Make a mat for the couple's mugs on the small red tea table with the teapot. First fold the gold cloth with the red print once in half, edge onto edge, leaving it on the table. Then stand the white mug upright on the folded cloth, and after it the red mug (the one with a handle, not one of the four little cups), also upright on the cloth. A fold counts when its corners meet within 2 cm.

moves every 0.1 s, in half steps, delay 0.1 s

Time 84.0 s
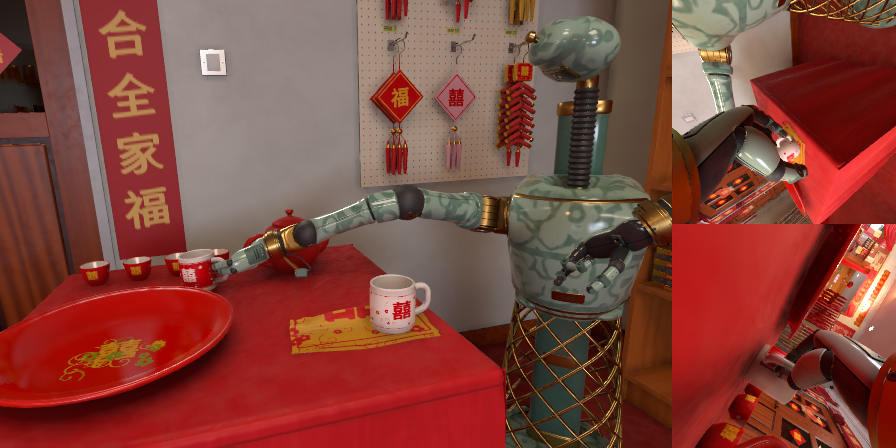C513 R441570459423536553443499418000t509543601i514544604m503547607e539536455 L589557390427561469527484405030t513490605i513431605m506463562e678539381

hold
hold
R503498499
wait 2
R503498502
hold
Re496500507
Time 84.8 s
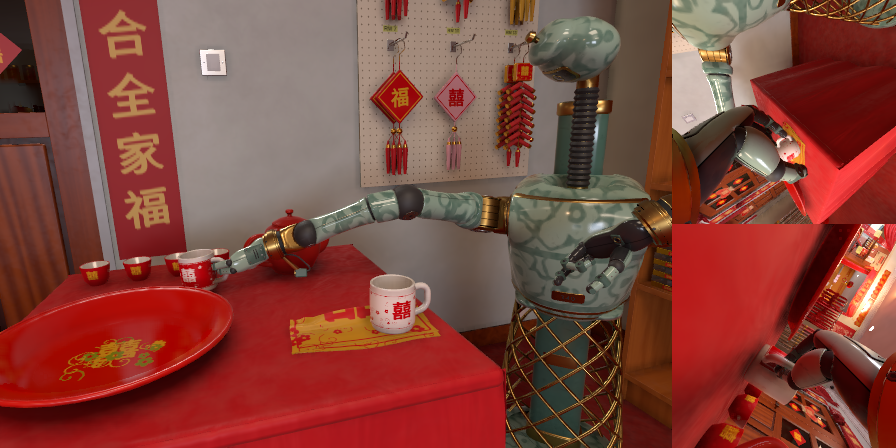C513 R441570459423536553443499418000t509543601i514544604m503547607e539536455 L589557390427561469527484405030t513490605i513431605m506463562e678539381

Re496496511
Rt511500500i503495499e495494513
Rt513499500i503492497e495494513
Rt514498500i502489496e495496513
Rt512501499i500487494e495498513
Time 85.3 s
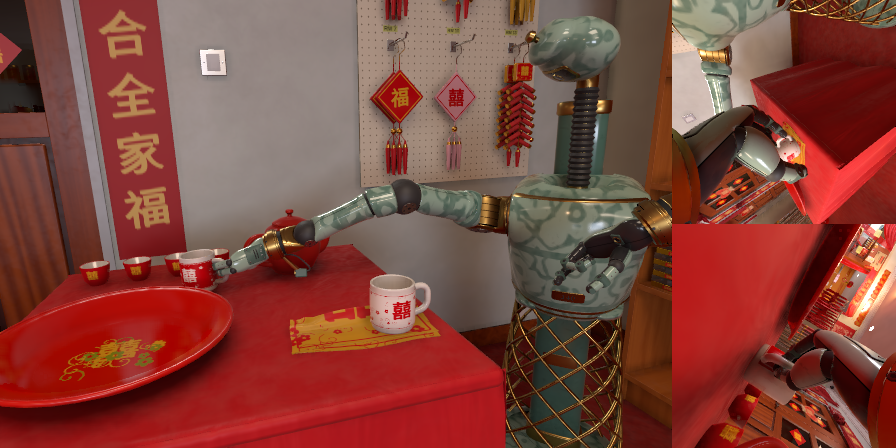C513 R441570459423536553443499418000t513540602i518545605m503545606e538533458 L589557390427561469527484405030t513490605i513431605m506463562e678539381

Rt506503499i500494497e494498515
Rt504505499i499497499e494498515
R507496499i497497498e495496513
R520498493t504504499i498497499m500499500e504488500
R537498484500500500500e515478485
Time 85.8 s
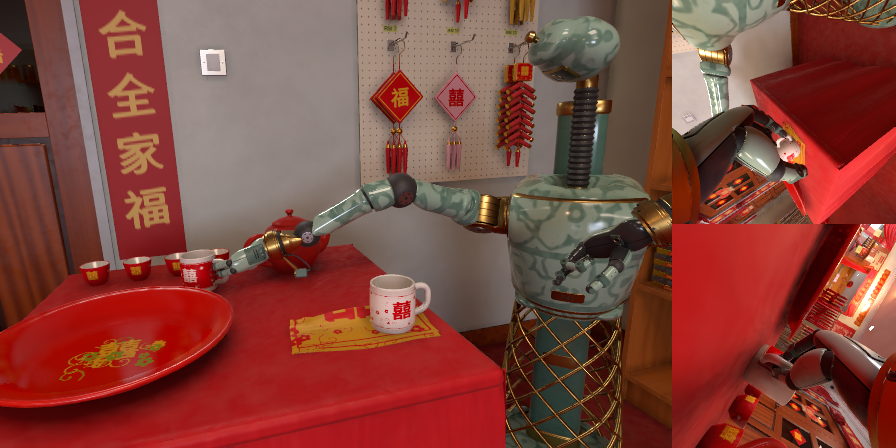C513 R441570459424536553443499418000t514539602i518545605m503544606e537531462 L589557390427561469527484405030t513490605i513431605m506463562e678539381

R547496478498500499500
R549496477t504503499i499496498
R549498477499500497500
R549498477497500496500
R549498477
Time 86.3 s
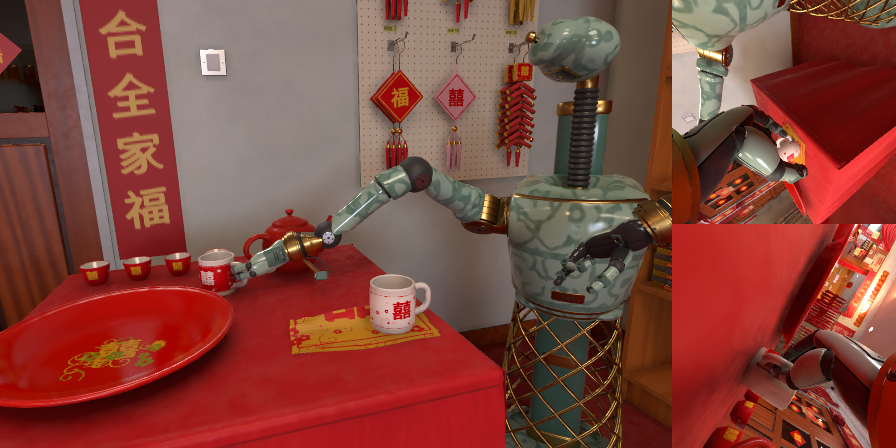C513 R453570452424538553443499418000t514540602i518546605m503544606e544522457 L589557390427561469527484405030t513490605i513431605m506463562e678539381

R549498477499502497500
R549498477499502497500
R551500478497500496500
R552500481
R551500483
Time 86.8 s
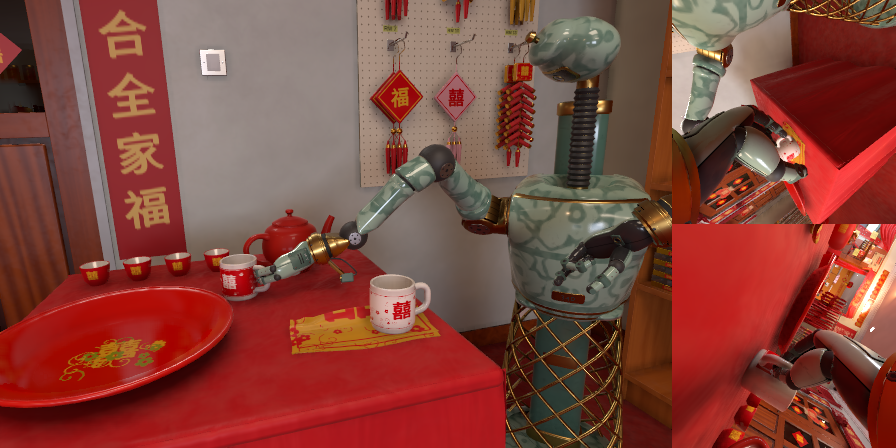C513 R465570446425541552442499418000t513540602i518546605m503544606e553516451 L589557390427561469527484405030t513490605i513431605m506463562e678539381

R550500480498500499500
R550500480497500496500i500495498m500497499
R552500481i499491497m500496499e535492483
R551500483i499488495
R546500484498500499500i498484493
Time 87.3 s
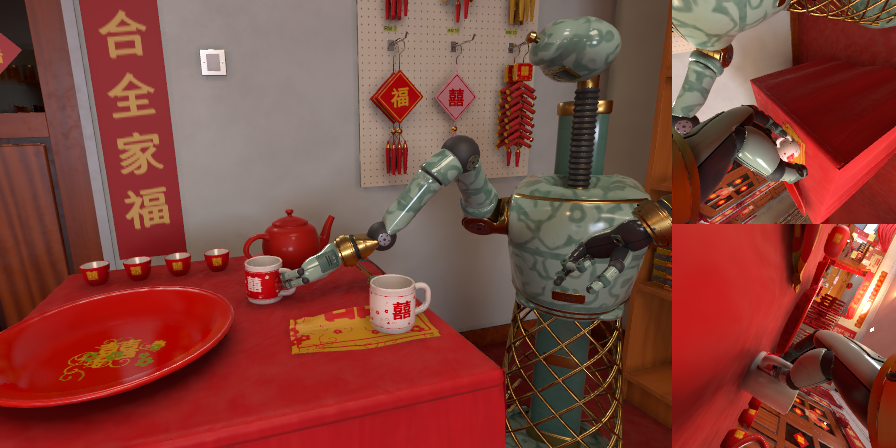C513 R480571440426543552443499418000t513539602i518545605m503542606e563513446 L589557390427561469527484405030t513490605i513431605m506463562e677539381

R539500488i499483491m500497499
R524500495499502497500t505505497m500497499
Rt506511495
R502500501500500500500t509517492i500488493
Rt510522488i500489493
